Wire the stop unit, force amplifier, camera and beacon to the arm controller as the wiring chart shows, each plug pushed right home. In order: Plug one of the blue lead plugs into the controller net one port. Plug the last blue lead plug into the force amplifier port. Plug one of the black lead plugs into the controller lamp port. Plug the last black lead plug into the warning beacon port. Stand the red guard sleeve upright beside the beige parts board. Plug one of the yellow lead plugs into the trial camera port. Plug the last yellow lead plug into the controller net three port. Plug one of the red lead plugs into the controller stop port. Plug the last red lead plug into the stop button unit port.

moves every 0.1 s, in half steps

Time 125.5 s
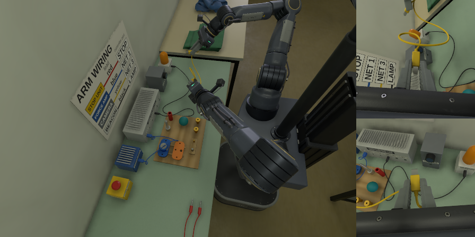C558 R503674458431571486488508599015e619640485 L502669401470540586552583480013e541607285

hold
hold
hold
R485518507502506500500e488482494 L497516521505512503500
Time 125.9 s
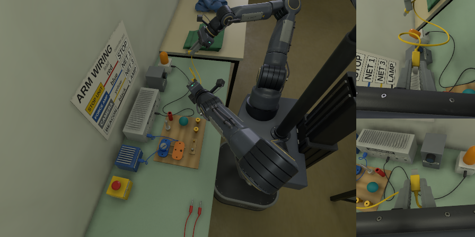C558 R503674458431571486488508599015e619640485 L502669401470540586552583480013e541607285

R465542518502512502500e470472493 L492536547508522508500
R444572525504516501500e449466493 L485556569511532514500
R440588524504520501500e431466493 L489562578512536516500
R444598517506520501500 L489564578512536516500
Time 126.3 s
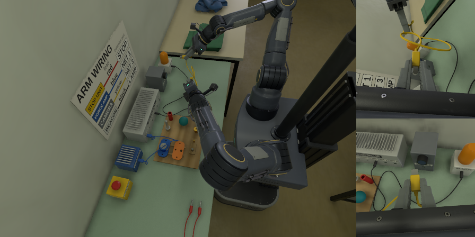C558 R493687463430571495498506600015e609634484 L500679414485532593541588476013e516623290

R455596508504518501500 L490558572511534514500
R463602500504516501500e416510511 L491552566509530514500
R464612494504516499500e412560537 L489546558509526512500
R465620490504516499500e411604551 L491532541506518509500
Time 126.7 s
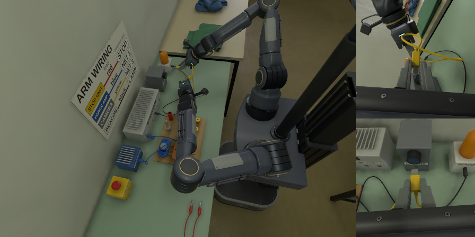C558 R484708464430571505510503599015e593636486 L497691428504525597526593474013e495660295

R468628485504518501500e418630552 L494518520505510505500
R470618486504516501500e427632537
R463602492502512502500e433616520
R457578500502508500500e440590506
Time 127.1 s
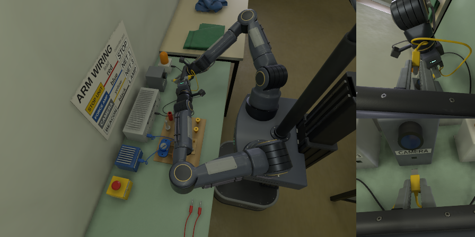C558 R476733462431571514520501598015e577661494 L497693431507524597523594475013e492672296

R454550504 L502498498
R464522506
R482504502
hold
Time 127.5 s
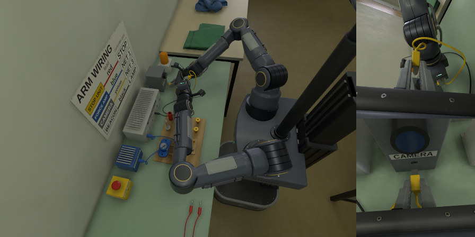C558 R469740463431571516522500598015e570668493 L496693431507524597523594475013e492672296

R502498498
hold
hold
hold
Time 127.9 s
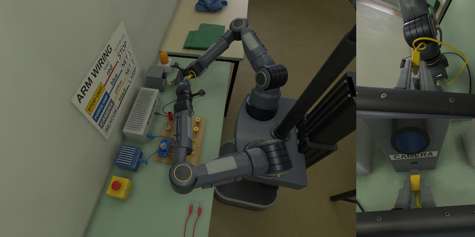C558 R469740463431571516522500598015e570668493 L496693431507524597523594475013e492672296

hold
R496496501
R488496503
R484496502
R484496502
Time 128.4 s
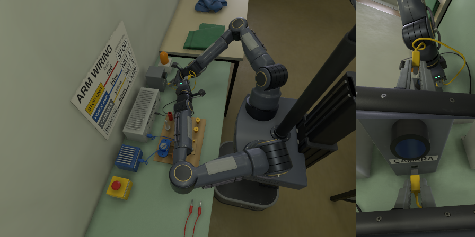C558 R467739464431571516522500598015e569668493 L496693431507524597523594475013e492672296

R482496502
R481498504
R473498506
R474500504
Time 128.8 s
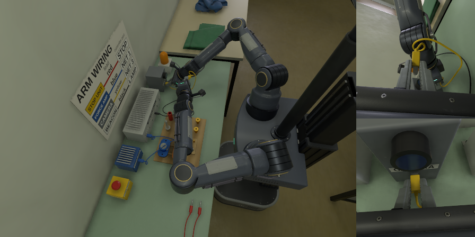C558 R463739465431571516522500598015e566667492 L497693431507524597523594475013e492672296

R480500503
hold
hold
hold
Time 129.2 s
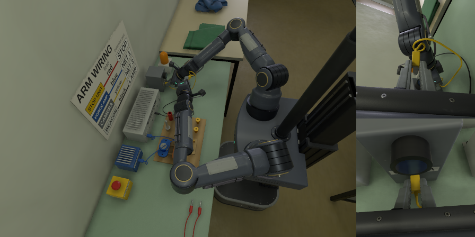C558 R463739465432571516522500598015e565667491 L497693431507524597523594475013e492672296

R496502501
R506502499
R508502498
hold
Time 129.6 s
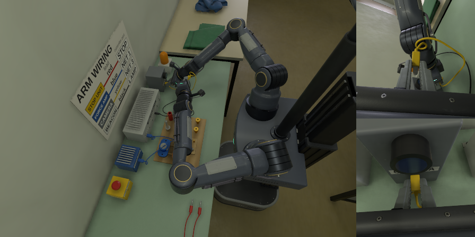C558 R463739465431570516522500598015e566668492 L496693431507523597523594475013e492672296

R505502497
hold
hold
R500502498
R496502499
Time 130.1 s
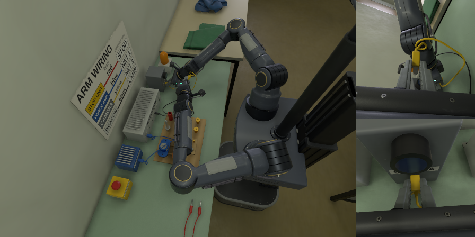C558 R463739465431570516522500598015e566668492 L497693431507523597523594475013e492672296

R490502500
R486502501
R484502504
hold
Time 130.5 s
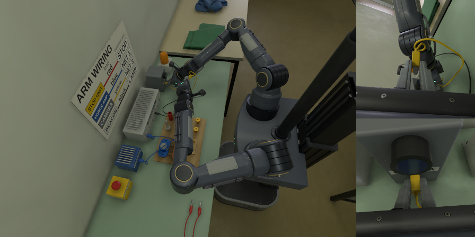C558 R463739465431571516522500598015e565667491 L497693431508524597523594475013e492672296

R486502503
hold
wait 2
R492502500
R498502498
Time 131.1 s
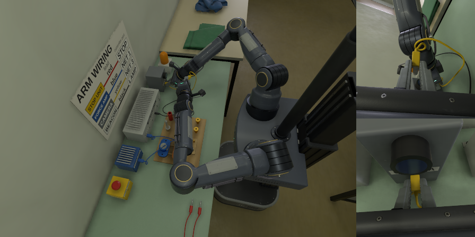C558 R463739465431571516522500598015e565667491 L497693431507524597523594475013e492672296

R503502497
R507502496
hold
R507500496
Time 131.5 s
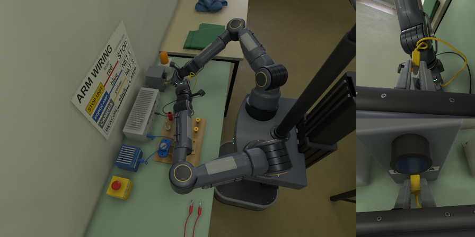C558 R463739465431570516522500598015e566667492 L496693431507524597523594475013e492672296

hold
hold
R507500496500500498514
R507500496500500498513
hold
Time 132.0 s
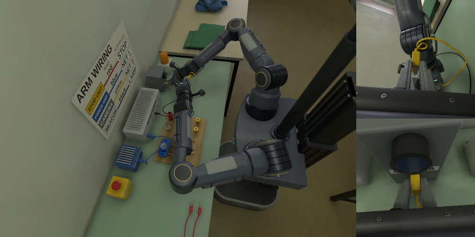C558 R463739465431571516522500598024e566667492 L496693431507524597523594475013e492672296

hold
hold
hold
hold
hold
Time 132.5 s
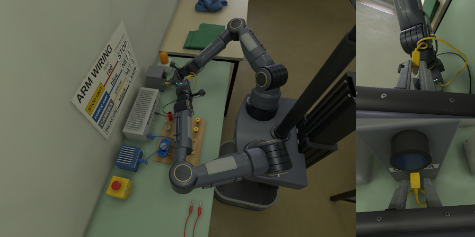C558 R464739465431571516522500598028e566667492 L496693431507524597523594475013e492672296

R518478496 L498498498
R536454494500498500504e532466505 L494498501498498500500
R549428489498492500500
R552416486494482501500
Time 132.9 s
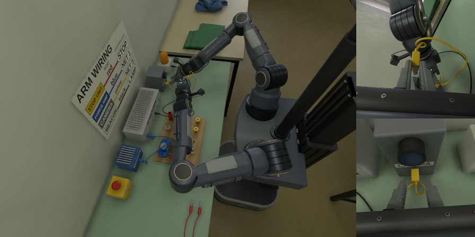C558 R471729463431571512518501598032e573660492 L495693431507524597523594475013e492671296

R545418483490474500500 L502498498
R536428488488468501500e561416480
R530434487488466501500e564460493
R538432485488464501500e577516515
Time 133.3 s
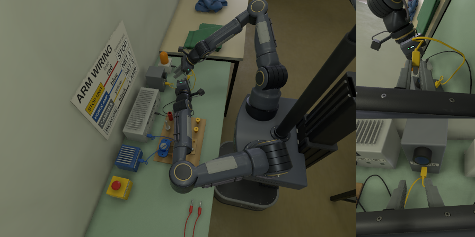C558 R478714461430571491496509600032e587644490 L495693431507524597523594475013e492671296

R548430479485462499500e580556527
R560426474483460498500e578572527
R569418468483454496500e562572521
R576410464483448496500e542564515
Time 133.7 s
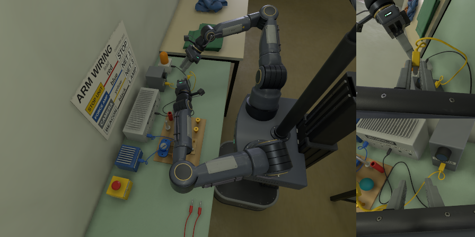C558 R489701456437570467472519594032e602656494 L495693431507524597523594475013e492671296

R576406464482446494500e519546510
R571414461482448492500e494532508
R553438453486452491500
R531470446488462492500
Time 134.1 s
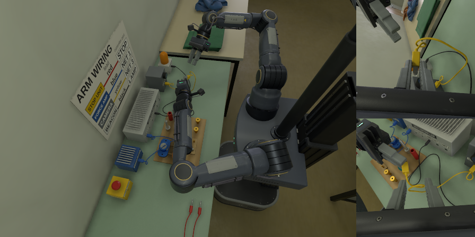C558 R504683447459567438440531573032e604662496 L495693431507524597523594475013e492671296

R505504450492478494500
R491522463
R491516479
hold
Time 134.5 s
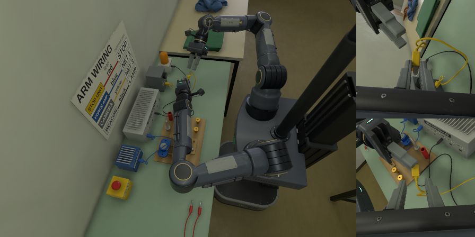C558 R503686441465566434436535569032e598665497 L495693431507524597523594475013e492671296

R502500498
hold
hold
R495510487502500500500
R486520475
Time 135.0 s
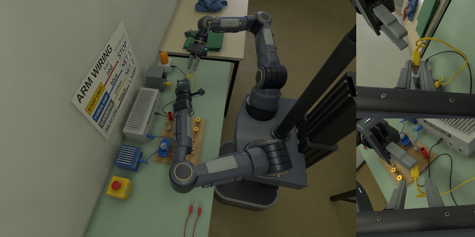C558 R502687441465566434436534569032e597665497 L495693431507525597523594475013e492671296

R482524465
R482522467502500500500
R487520472
R490518476
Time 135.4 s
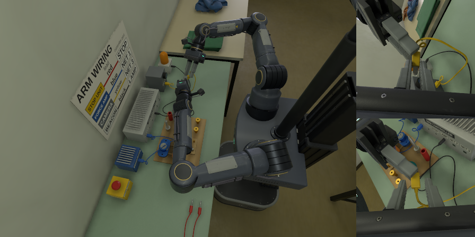C558 R498693434465567435436534569032e592665497 L495693431507524597523594475013e492671296

R495512487
hold
hold
R502498498500500500468
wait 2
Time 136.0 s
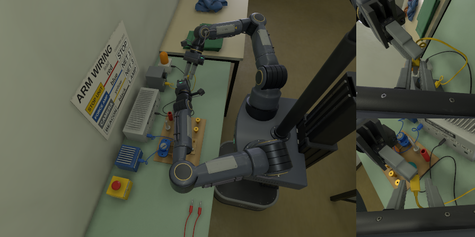C558 R497694433465567435436534569032e591666497 L495693431507524597523594475013e492671296

hold
hold
hold
R502498500
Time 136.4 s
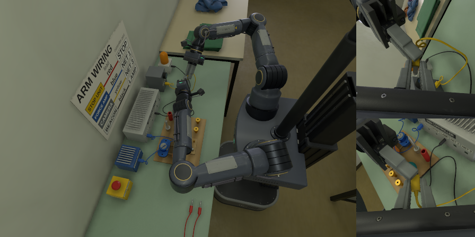C558 R497694433465567435436534569015e591666497 L495693431507524597524594475013e492671296

hold
hold
L502500498500500500517
hold
hold
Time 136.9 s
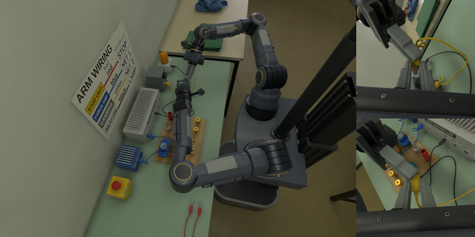C558 R498694433465567435436534569015e591666497 L495693431507524597524594475013e492671297

L501498496
hold
hold
hold
hold
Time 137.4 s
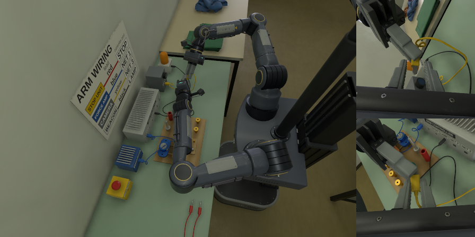C558 R497694433465567435436534569015e591666497 L495693431507525597524594475030e492671296

L500492473
R500502498500502500500 L495486444
R483516496503512503500 L482486412496494499500
R461534499507524505500 L468492395487488499500e536486408
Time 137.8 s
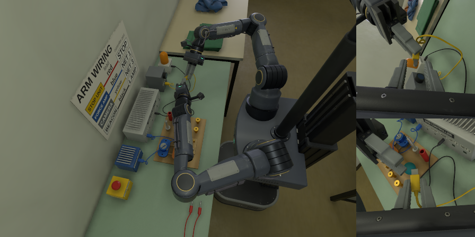C558 R496695433463567436438534571015e591666497 L494691421505525597524593474030e495672287

R436554498512536508500 L452506388478482495500e545452412
R422566499514544509500 L442520390471476490500e551428427
R416570501516548509500 L440524391467472489500e554418440
R417570503516550509500 L444526390467470489500e556422450
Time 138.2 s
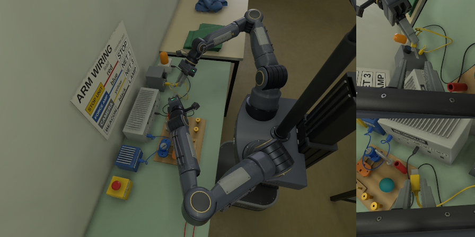C558 R481709433444570456460524588015e583657494 L483694399492543590534586462030e506659270

R428560500516544509500e412412448 L453524396469474491500e552436459
R446550496513536505500e418452455 L464522406473478490500
R455546494513534503500e422502473 L469518411477480491500
R471558490515540503500e424550489 L471520400475478489500
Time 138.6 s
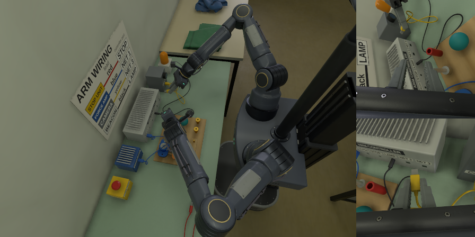C558 R468721432433572480485514598015e566647486 L474699378482560578548574453030e516648263

R485566487517546502500e418582490 L473520383470474486500
R496570484517548502500 L481522371470472484500
R498564484515544503500 L486522368470472484500
R486548491511528502500 L494526368470472484500e558454487
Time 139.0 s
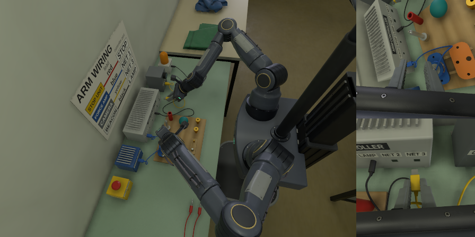C558 R466735429431571509516503599015e550663482 L470704353476577559564559450030e529637257

R472530502506514501500 L503524370471472482500e555460489
R477514507 L515526367471472480500e556462493
L523526369473474480500e553460500
R500498500 L535526367473474480500e556458503
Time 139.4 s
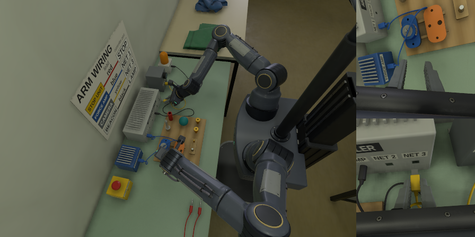C558 R462739430431571515522500598015e545667479 L472709326478590538580539455030e541629256

L546522368473474480500e555460508
L557520372473472480500e554460512
L564518378474472477500e549460517
R502498502 L569518388474474477500e542464521
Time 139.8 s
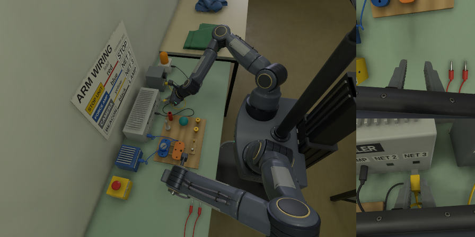C558 R462739429431571515522500598015e545667479 L482713299486598517592519466030e553620258

L568518396477474479500e534470521
L558514415479480482500e524478517
L550508433484484485500e518484514
L532504462492490492500
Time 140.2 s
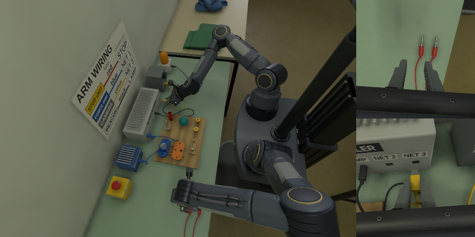C558 R462739430431571515522500598015e545667479 L495717281498600502598502479030e559615262

hold
L503500497
hold
hold
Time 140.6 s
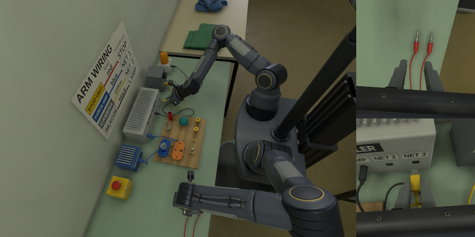C558 R462739430431571515522500598015e545667479 L496717279499600501598501481030e560615263

hold
L502498502
R503500503 L501498504
hold
R502498502
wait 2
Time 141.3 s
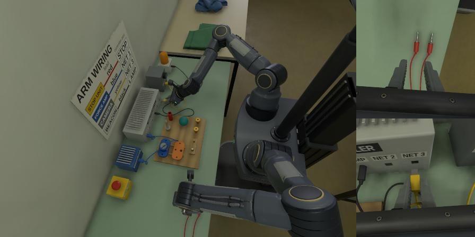C558 R462739430431571515522500598015e545667480 L496717280499600501598501481030e560615263

R493500504
R485500507500500502500
R481500508
R481498506
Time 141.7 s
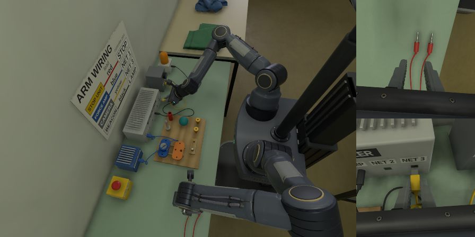C558 R459739431431571515522500598015e544668479 L496717280499600501598501481030e560615263

R481498506
R481498506
R477500507
R475500508
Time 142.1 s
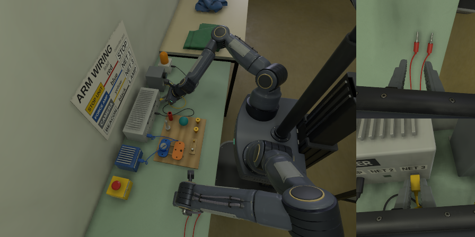C558 R456739432431571515522500598015e543668478 L496717279499600501598501481030e559615263

R479500507
hold
hold
hold
R495500503
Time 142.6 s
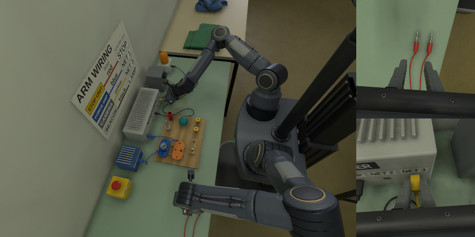C558 R455739432431571515522500598015e543668478 L496717279499600501598501481030e559615262

R502500501
R504500501
R504500501
hold
hold
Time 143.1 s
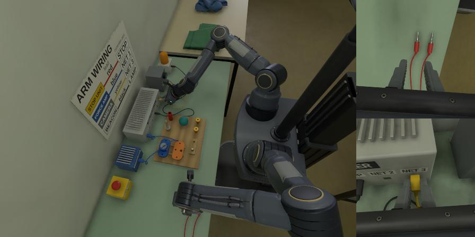C558 R455739432430570515522500598015e543668478 L496717279499600501598501481030e559615262

R498500502
R492500502
R487500505
R483500506
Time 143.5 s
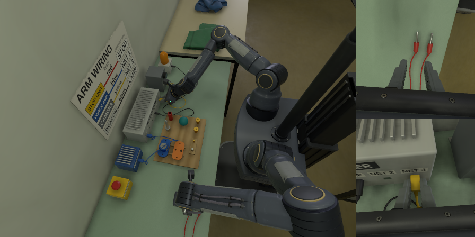C558 R455739432431571515522500598015e543668478 L496717279499600501598501481030e559615263

R483500506
hold
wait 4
R489500505
R495500503
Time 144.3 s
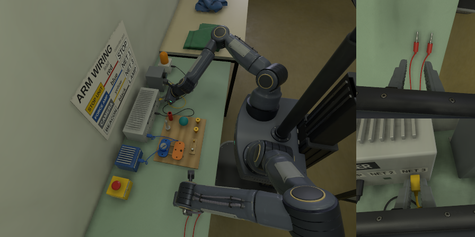C558 R455739432431571515522500598015e543667478 L496717279499600501598501481030e559615262

R500500502
R504502501
R506502499
hold
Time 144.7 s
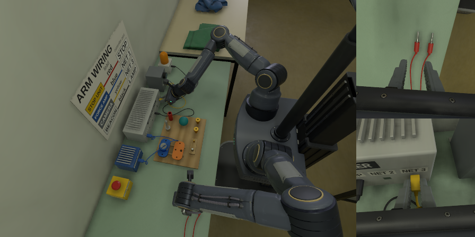C558 R455739432430570515522500598015e543668478 L496717279499600501598501481030e559615262

hold
R506500499500498498514
R506500499500498498513
hold
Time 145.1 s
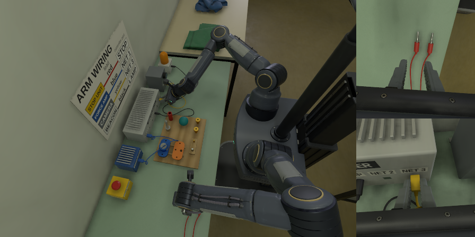C558 R455739432430570515521500598015e543668478 L496717280499600501598501481030e559615263

hold
hold
R502498502
hold
hold
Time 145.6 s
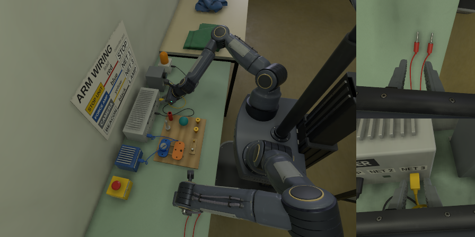C558 R456739432431571515521500598028e543667478 L496717280499600501598501481030e560615263

R518478496e510490506 L504518501498500500500
R532454495500498500513 L504538501498500500503
R534430505501488504500 L504556501
R526418517500474508529 L506562501500500498497
